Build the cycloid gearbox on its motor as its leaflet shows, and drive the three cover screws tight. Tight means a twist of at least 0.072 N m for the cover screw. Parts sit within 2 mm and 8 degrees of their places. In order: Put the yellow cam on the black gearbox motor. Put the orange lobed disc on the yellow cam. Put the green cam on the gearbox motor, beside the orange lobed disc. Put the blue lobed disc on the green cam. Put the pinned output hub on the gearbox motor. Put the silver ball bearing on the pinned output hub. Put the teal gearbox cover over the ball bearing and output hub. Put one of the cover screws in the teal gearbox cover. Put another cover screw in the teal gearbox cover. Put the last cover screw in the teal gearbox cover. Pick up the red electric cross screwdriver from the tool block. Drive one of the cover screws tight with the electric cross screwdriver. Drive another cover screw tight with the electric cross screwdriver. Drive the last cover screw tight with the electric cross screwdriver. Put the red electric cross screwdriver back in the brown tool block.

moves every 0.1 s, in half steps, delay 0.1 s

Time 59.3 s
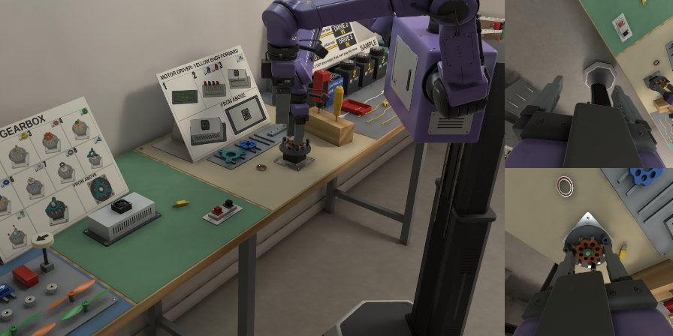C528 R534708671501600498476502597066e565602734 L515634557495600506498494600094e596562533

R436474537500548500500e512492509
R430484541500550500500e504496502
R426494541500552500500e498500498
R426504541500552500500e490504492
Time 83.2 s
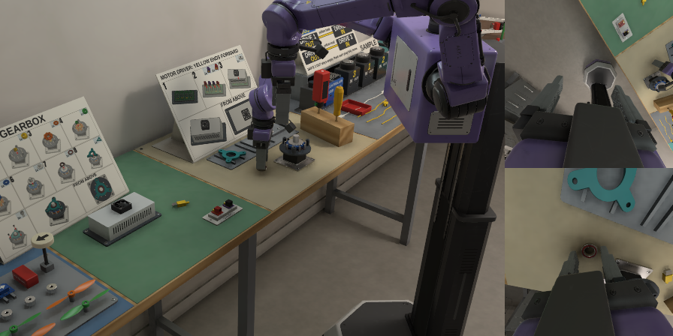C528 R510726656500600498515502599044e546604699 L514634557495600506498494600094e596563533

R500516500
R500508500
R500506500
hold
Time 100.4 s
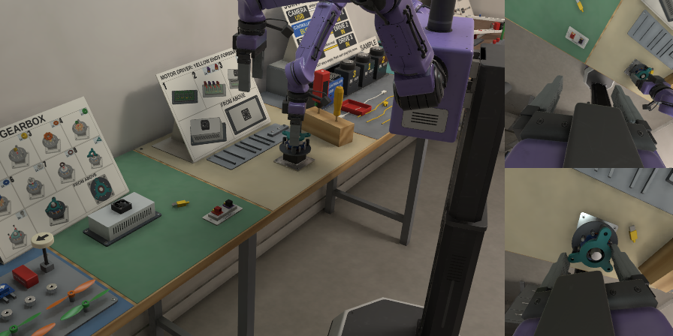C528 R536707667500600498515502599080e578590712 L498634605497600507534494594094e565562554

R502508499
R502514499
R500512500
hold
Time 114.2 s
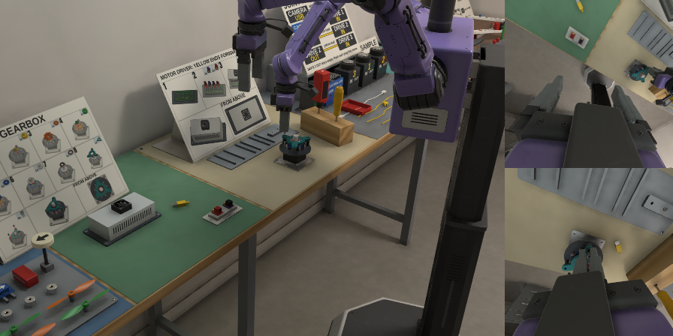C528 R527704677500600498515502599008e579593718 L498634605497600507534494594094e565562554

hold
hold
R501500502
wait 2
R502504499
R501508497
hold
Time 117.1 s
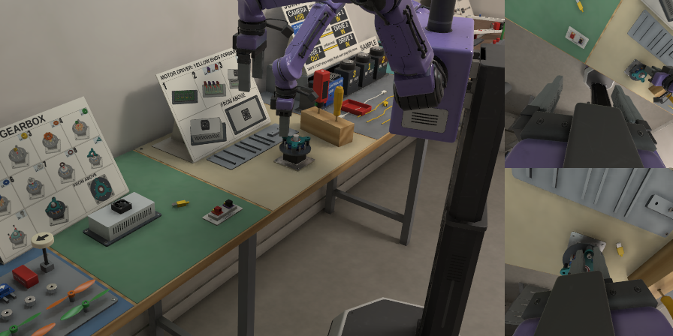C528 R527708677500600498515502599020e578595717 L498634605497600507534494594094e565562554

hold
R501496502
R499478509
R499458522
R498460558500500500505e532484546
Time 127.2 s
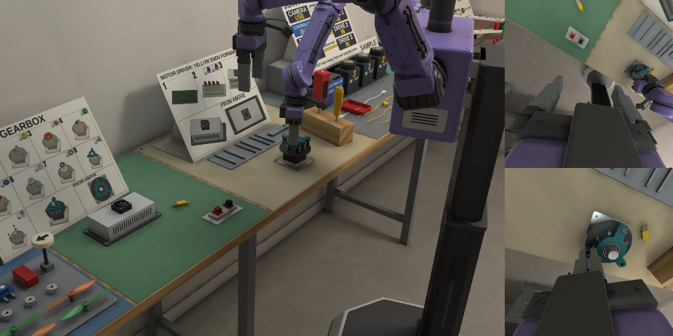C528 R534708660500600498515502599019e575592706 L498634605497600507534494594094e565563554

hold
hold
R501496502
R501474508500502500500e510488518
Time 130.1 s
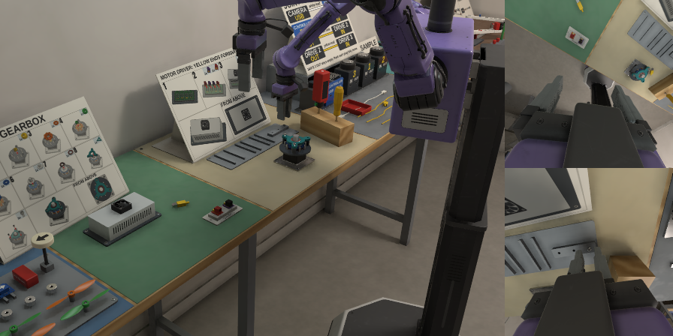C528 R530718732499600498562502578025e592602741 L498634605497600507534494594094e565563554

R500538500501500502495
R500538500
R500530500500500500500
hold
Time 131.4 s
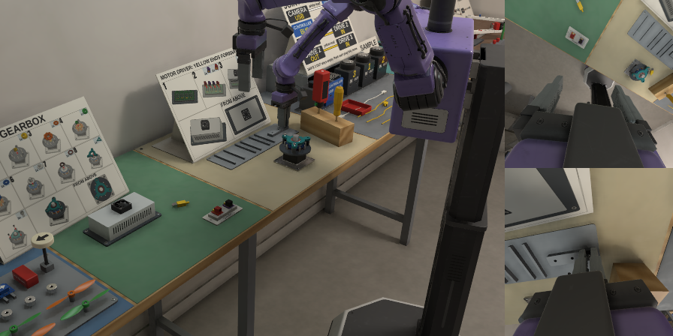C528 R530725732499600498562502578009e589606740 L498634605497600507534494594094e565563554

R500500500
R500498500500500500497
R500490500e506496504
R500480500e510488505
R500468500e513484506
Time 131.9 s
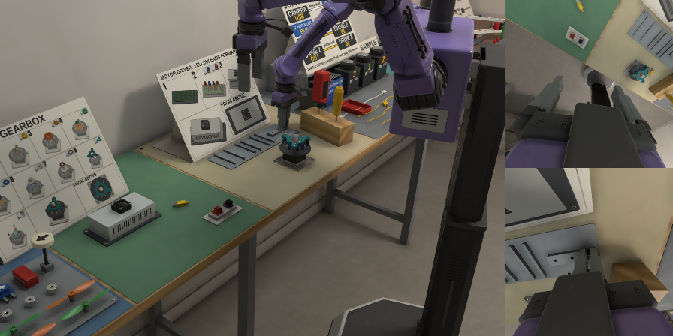C528 R530723732499600498563502578008e589605740 L498634605497600507534494594094e565563554

R500458500e515478506
R500456500
R500458500
R500468500
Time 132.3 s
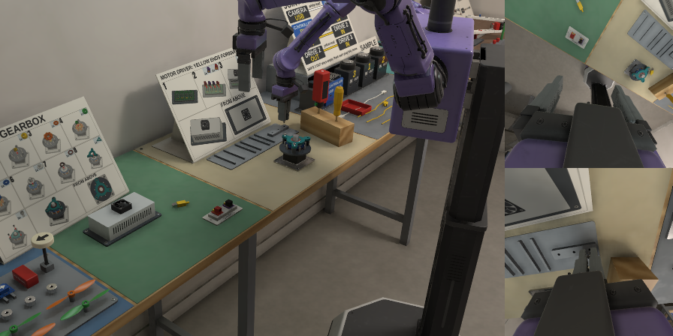C528 R530716732499600498563502578008e592602741 L498634605497600507534494594094e565562554

R500480500
hold
hold
hold
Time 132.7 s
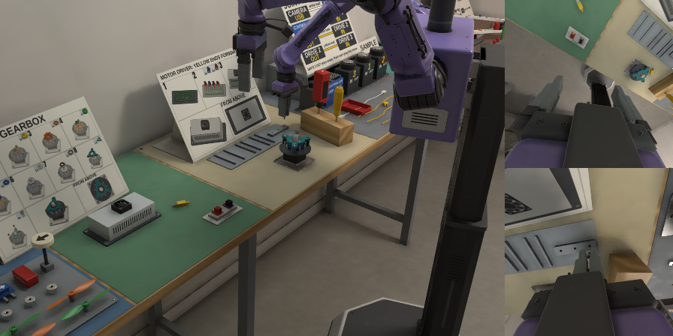C528 R530715732499600498563502578008e593600741 L498634605497600507534494594094e565562554

R502474493
R507448483
R514424453
R524418420e522432478
R530428389e511432465
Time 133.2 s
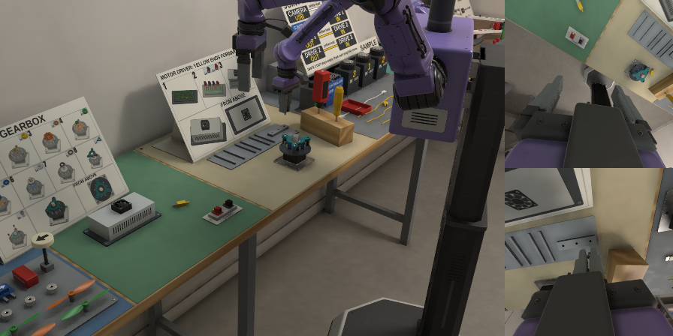C528 R531707729498600498563502578008e595593739 L498634605497600507534494594094e565562554

R536444370e501438453
R539464360e488444441
R540478356e480452433
R543490353e470460424
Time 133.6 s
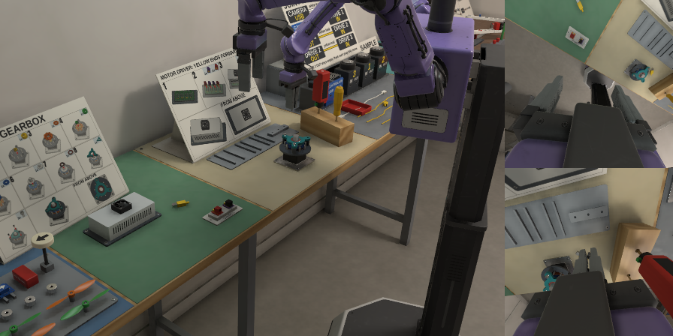C528 R536698709498600499563502578008e595583731 L498634605497600507534494594094e565563554

R543500353e466466418
R544512361e461476414
R538522375e459488417
R529530406e463500432
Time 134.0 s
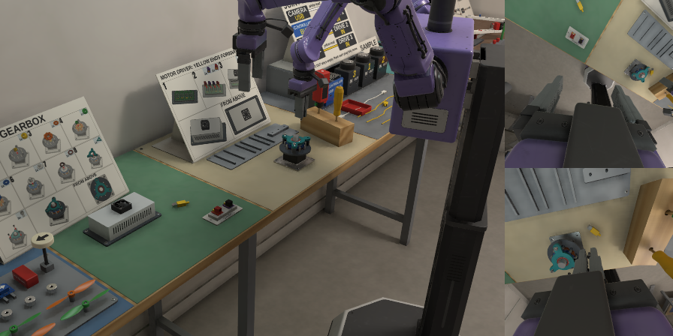C528 R543699684499600499563502578008e589578718 L498634605497600507534494594094e565562554

R520532434
R511528465
R505520484
hold
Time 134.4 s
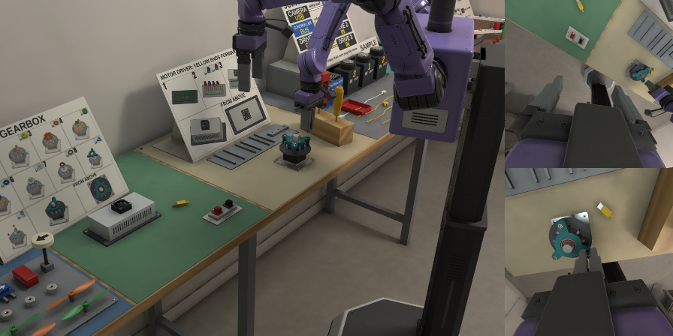C528 R546704676499600499563502578008e585580711 L498634605497600507534494594094e565562554

hold
R500502500
hold
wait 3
R500504500
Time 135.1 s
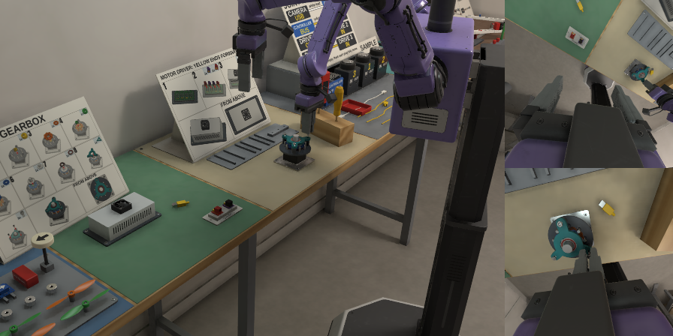C528 R546704676499600498563502578008e584580711 L498634605497600507534494594094e565562554

R499508498
R499510498
hold
hold
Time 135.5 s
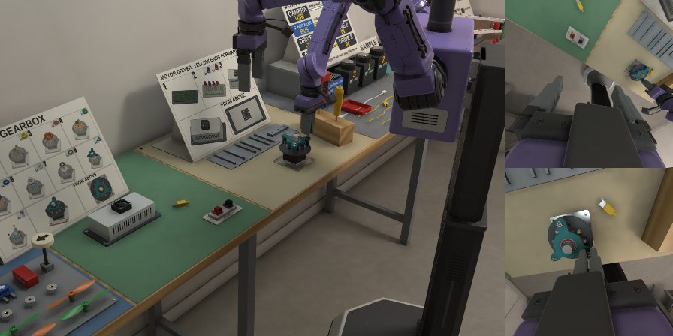C528 R546705676499600498562502578008e584581710 L498634605497600507534494594094e565562554

R500500500
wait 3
R500506500
R500510500
R500510500
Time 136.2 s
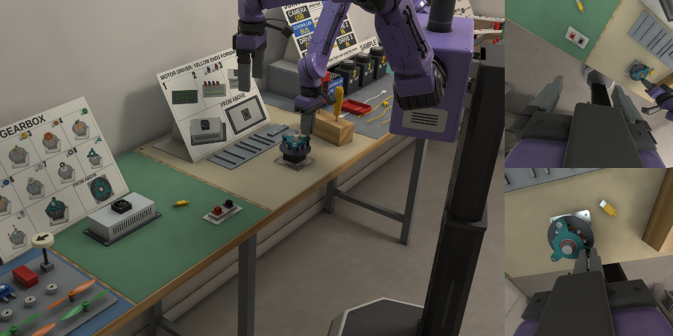C528 R546706676499600498562502578008e583581710 L498634605497600507534494594094e565562554

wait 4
R500500500
hold
hold
R500502500
R501504502
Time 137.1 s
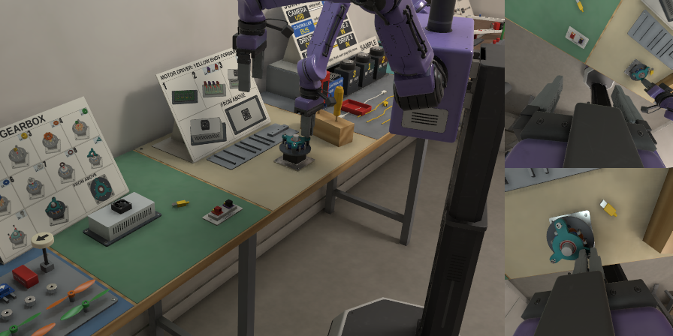C528 R545707676499600498562502578008e583581710 L498634605497600507534494594094e565562554

R501506502
R501506502500500500512
R500504500
hold
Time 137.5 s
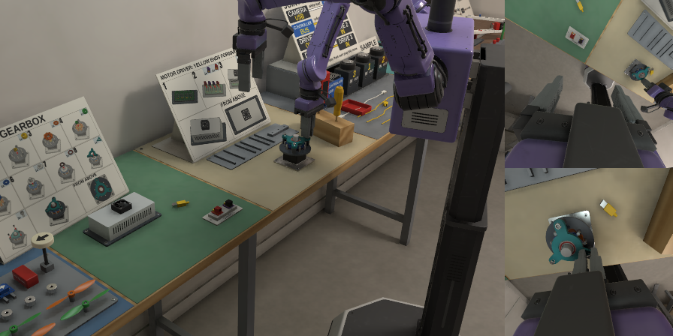C528 R545708676499600498563502578020e582582710 L498634605497600507534494594094e565562554

hold
R500498500
R500482500
R499464498
R499444498e530474520
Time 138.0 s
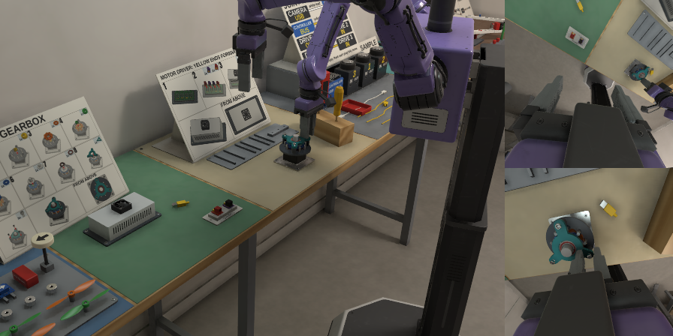C528 R545706676499600498562502578020e583581710 L498634605497600507534494594094e565562554

R501434497e535470524
R502436499
R502448499
R500466500
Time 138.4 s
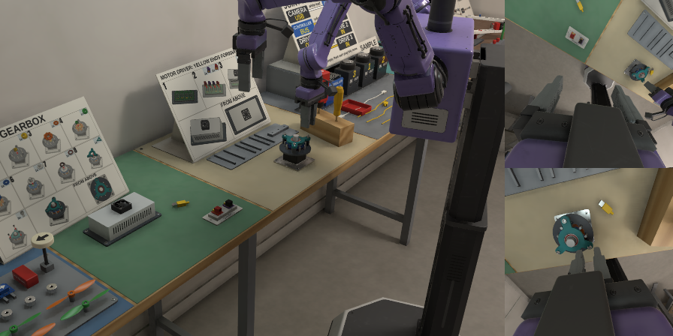C528 R545695675498600498563502578020e589576713 L498634605497600507534494594094e565562554

hold
hold
hold
hold
hold
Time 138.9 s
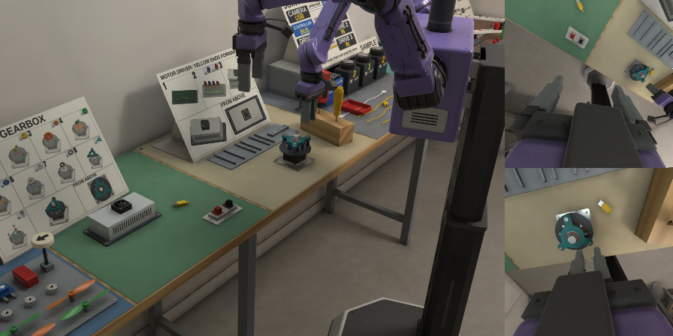C528 R545694675499600498562502578020e590575714 L498634605497600507534494594094e565562554

R502500499500496500500
R503498497499488498500
R506496494499480496500
R509494490497470497500
R511492488496460495500
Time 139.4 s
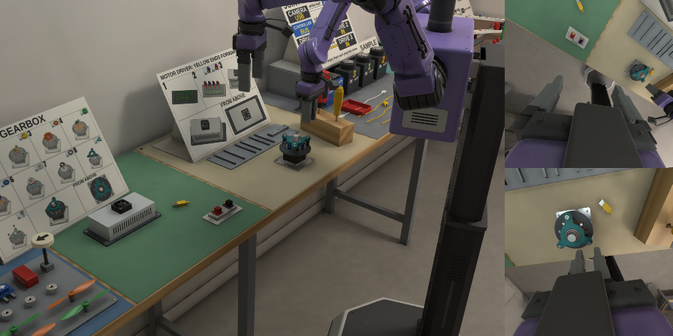C528 R546694674500600497554502584020e590576715 L498634605497600507534494594094e565562554

R514490485494448496500
R516488484494438494500
R517484482492430494500e504516530
R520482483490420495500e505518532
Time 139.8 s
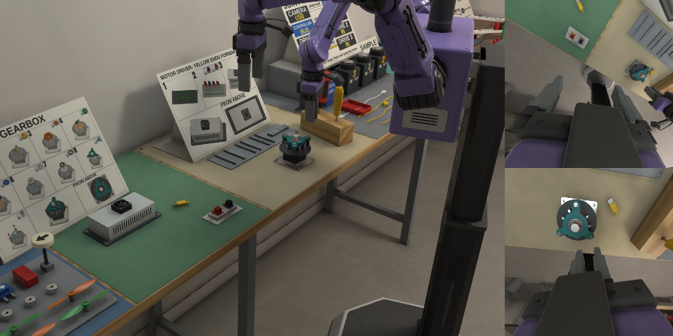C528 R548692672504600495528504596020e590578720 L498634605497600507534494594094e565562554

R518478484488412496500
R518474484486404496500
R517472488485396499500
R516468490484390501500
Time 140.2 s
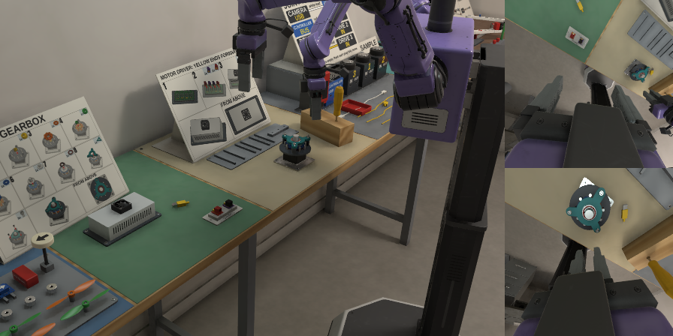C528 R552688668509599492479510597020e591582726 L498634605497600507534494594094e565562554

R515464495482384502500
R513462500482380504500
R510460505481376506500
R508458512480372509500
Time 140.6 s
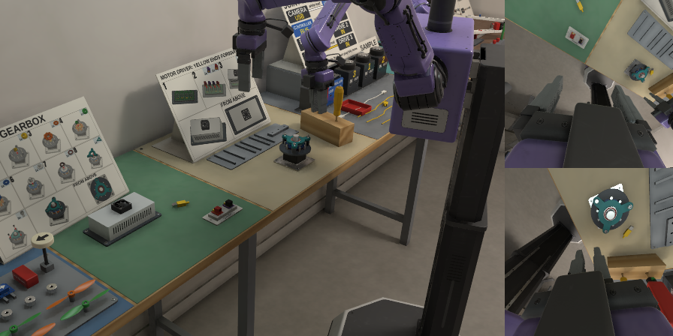C528 R555681667514598489420518557020e594587734 L498634605497600507534494594094e565562554

R506456517480370511500
R504456524481368513500
R502458531482368515500
R502458537482368516500e534544550
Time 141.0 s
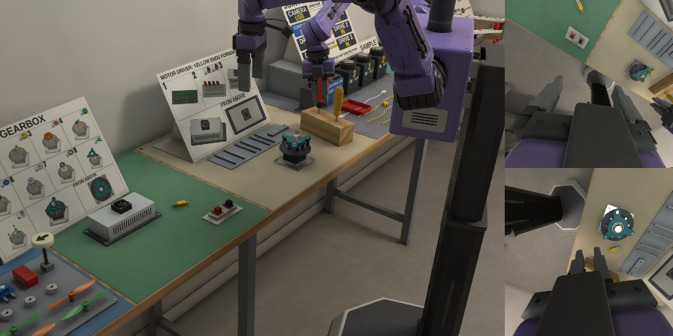C528 R557675670515598489401515498020e598593741 L498634605497600507534494594094e565562554

R500458544483370518500e537544549
R498460549486372520500e539546548
R498462556487374519500e537544540
R496464558492378520500e538540538
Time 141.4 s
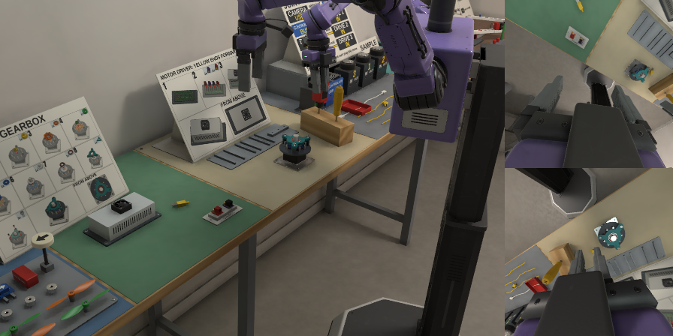C528 R557669679512599490425502434020e604600749 L498634605497600507534494594094e565563554

R498466562494382519500e538536532
R498468564496388518500e539534529
R500472563499394515500e541530528
R501474565501400515500e540528525
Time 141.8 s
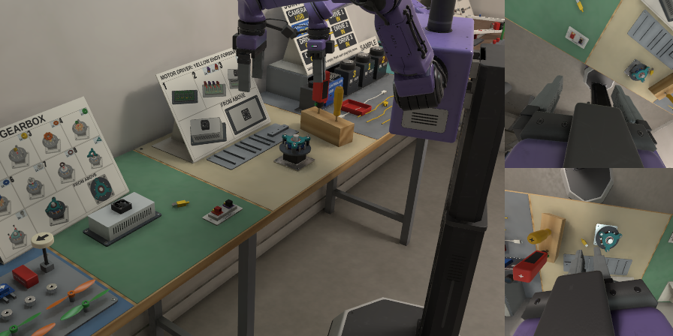C528 R557664689507599493478495403020e610605754 L498634605497600507534494594094e565563554

R500476563503408514500e537528521
R501478561504414511500e537528521
R503480558506422511500
R503482554505430509500
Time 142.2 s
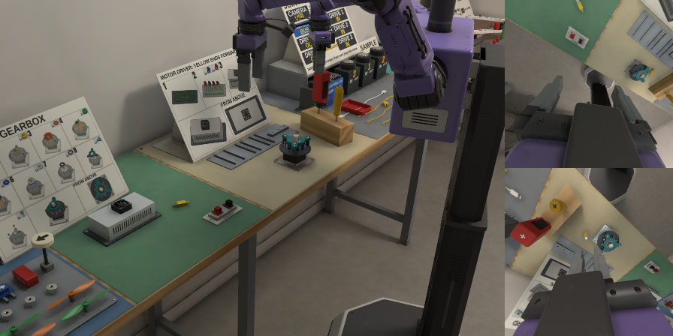C528 R557660700503600497526496403020e616610757 L498634605497600507534494594094e565563554

R504484549504438507500
R504486543506446504500
R504490537506456504500
R503492528505466503500
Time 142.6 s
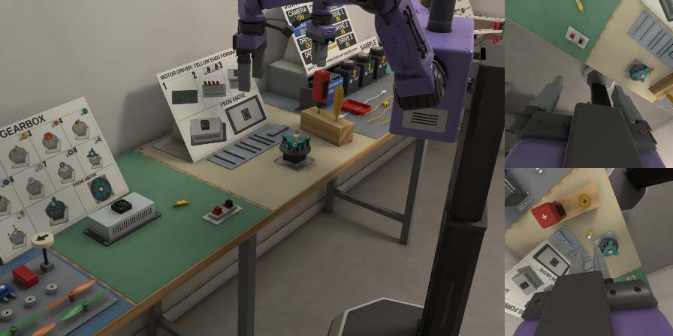C528 R557658708500600500554500416020e620612759 L498634605497600507534494594094e565563554

R503494522503474503500
R503496514503484501500
hold
hold
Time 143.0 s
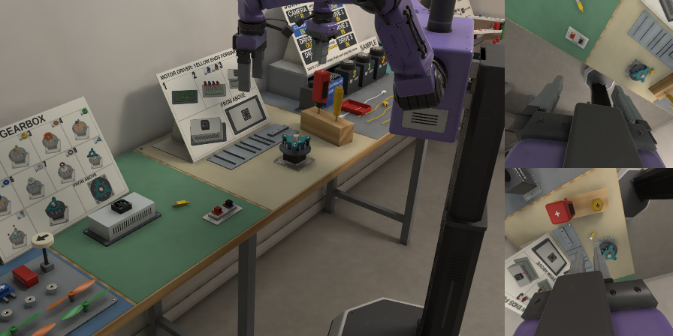C528 R557657711498600501564502423020e622612760 L498634605497600507534494594094e565563554

hold
hold
R506502519500500500540
R511506540500500500540
R521516569500500500540
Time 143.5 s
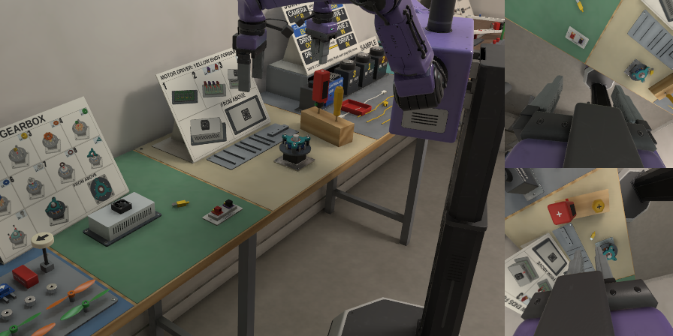C528 R557657713498600501564502423056e624613760 L498634605497600507534494594094e565563554

R526524588500500500518
R527532594
R526534588
R521530569
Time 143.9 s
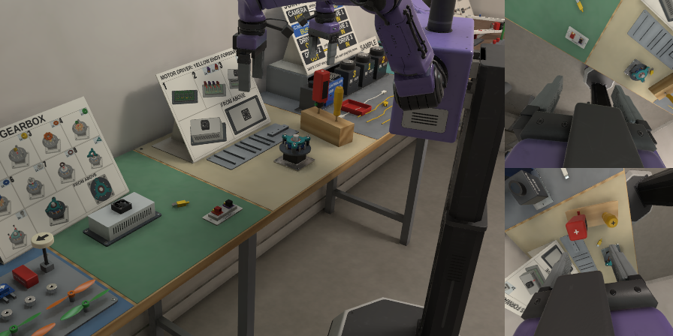C528 R561662726498600501564502423074e635617762 L498634605497600507534494594094e565563554

R515524550
R508516529
R503512516
R502508506
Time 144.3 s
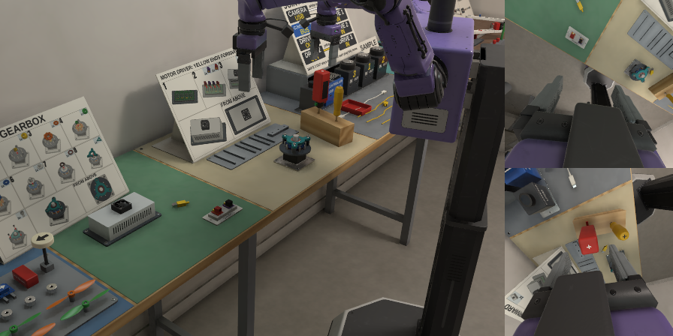C528 R563665733498600501564502423074e640619762 L498634605497600507534494594094e565563554

hold
hold
R500500500
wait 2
R499518496
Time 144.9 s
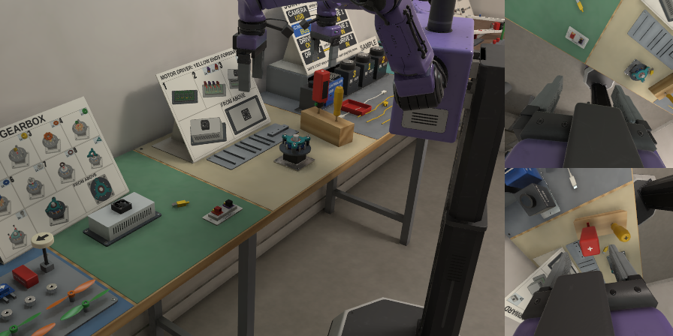C528 R563665733498600501564502423074e640619762 L498634605497600507534494594094e565563554

R498536494500498500500
R498548494
R499548496
R499546498
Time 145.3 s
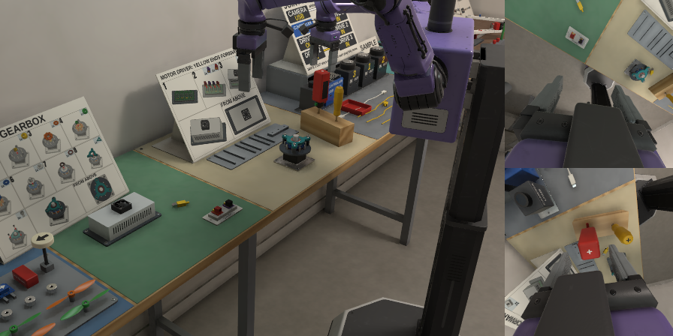C528 R563672732499600501565502424074e640620762 L498634605497600507534494594094e565563554

R499542498500500500500
R502540499
R502540499e501514502
R500538500e501516502
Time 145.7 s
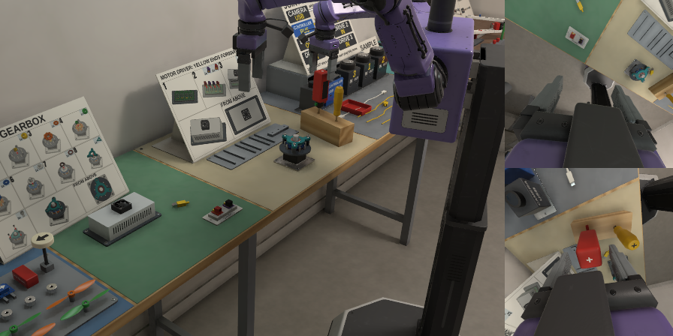C528 R563679732499600501565502424074e640622762 L498634605497600507534494594094e565563554

R500540500
R500538500
R500540500
R500540500
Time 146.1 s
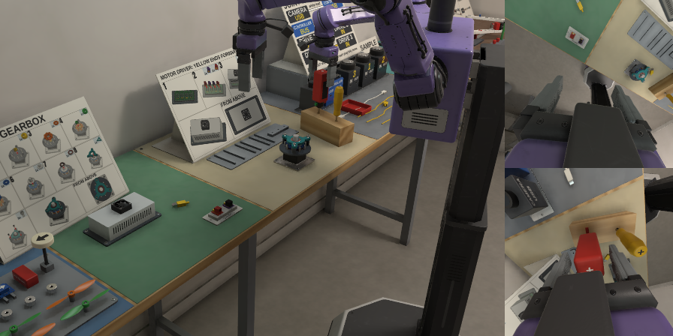C528 R563685732499600501565502424074e640624762 L498634605497600507534494594094e565563554

R500540500
R500538500
R500536500
R500528500
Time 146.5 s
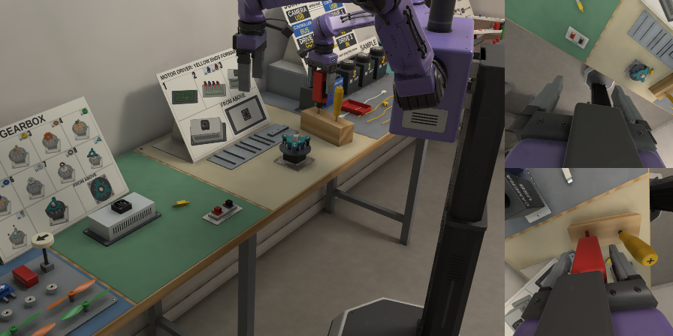C528 R563691732499600501565502424074e639625762 L498634605497600507534494594094e565563554

R500520500
hold
hold
hold
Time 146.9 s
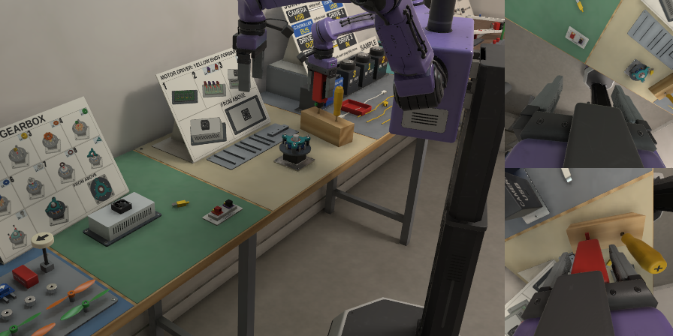C528 R563693732499600501565502424074e639625762 L498634605497600507534494594094e565563554

hold
R499500498500500500460
R499500498500500500460
R500500500500500500460
R500500500500500500460
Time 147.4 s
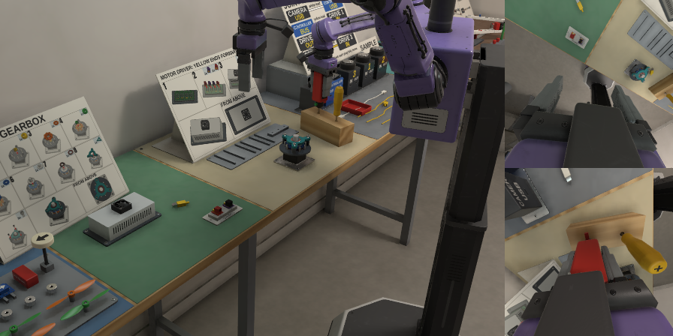C528 R563693732499600501565502424046e639625762 L498634605497600507534494594094e565563554

R500500500500500500490
R500500500500500500490
R502492499500500500490
R502476499
R502460499
R502446499
R502434499
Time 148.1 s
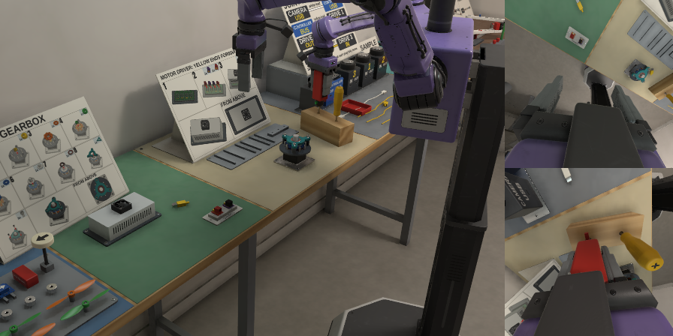C528 R563689732499600501565502424046e640624762 L498634605497600507534494594094e565563554

R501420497
R499416498
R499418498
R500436500
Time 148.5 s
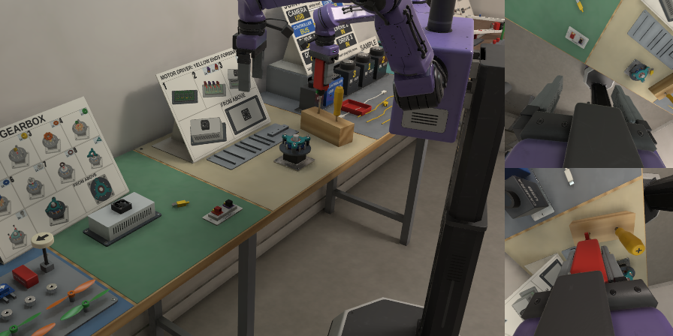C528 R563677732499600501565502424046e640622762 L498634605497600507534494594094e565563554

R500456500
R500476500
hold
hold
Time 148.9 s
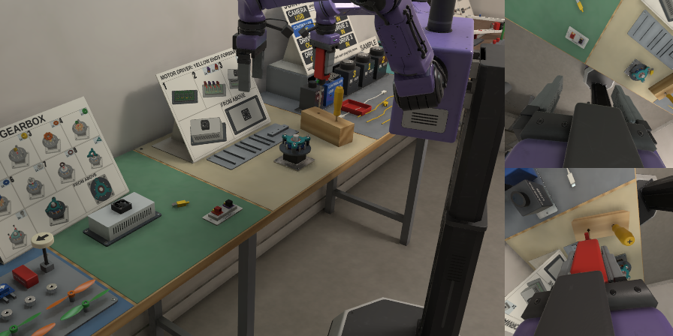C528 R563671732499600501565502424046e639621762 L498634605497600507534494594094e565563554

hold
hold
R482496485
R464494468
R439490443e416490495
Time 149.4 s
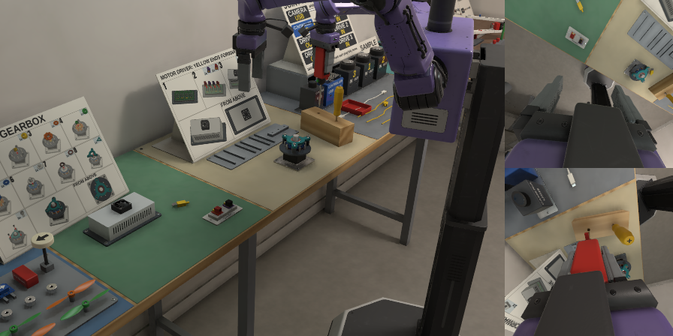C528 R562671731499600501565502424046e637620762 L498634605497600507534494594094e565563554

R423486421e392490488
R416482402
R420476388
R426474379
